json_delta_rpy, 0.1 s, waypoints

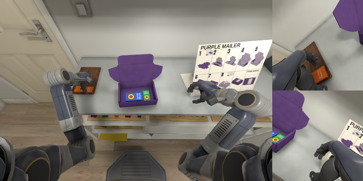R 408 -281 934, 15 19 -97, 98 11 17, 42, tips 15 18 124, 24 75 126, 7 75 126, -10 41 66, -21 39 60. L 506 281 875, -1 0 -100, -100 4 1, 64, tips 15 -7 125, 24 -86 126, 6 -86 125, -10 -40 66, -22 -39 60. Base. Head 0 55. Camera 105 0 1415, 57 0 -82, 0 -100 0

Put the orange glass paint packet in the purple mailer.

{"right": {"position": {"x": -0.3, "y": 0.1, "z": 0.1}, "grip": 0.43, "thumb": {"thumb_x": 0.1, "thumb_y": 0.1, "thumb_z": 0.0}, "index": {"index_x": 0.0, "index_y": 0.1, "index_z": 0.0}, "middle": {"middle_x": 0.0, "middle_y": 0.1, "middle_z": 0.0}, "ring": {"ring_x": 0.0, "ring_y": 0.2, "ring_z": -0.4}, "little": {"little_x": 0.6, "little_y": -0.1, "little_z": -0.5}}, "left": {"position": {"x": 23.9, "y": 55.2, "z": -13.9}, "rotation": {"roll": 0.5, "pitch": -0.4, "yaw": -1.0}, "grip": 0.66, "thumb": {"thumb_x": 0.1, "thumb_y": 0.7, "thumb_z": 0.0}, "index": {"index_x": 0.0, "index_y": -0.2, "index_z": 0.0}, "middle": {"middle_x": 0.0, "middle_y": -0.2, "middle_z": 0.0}, "ring": {"ring_x": 0.0, "ring_y": 0.3, "ring_z": 0.0}, "little": {"little_x": 0.1, "little_y": 0.2, "little_z": 0.0}}, "base": {"forward": 0.6, "left": 0.0, "turn_left": 0.0}, "head": {"pan": 0.2, "tilt": -0.3}}
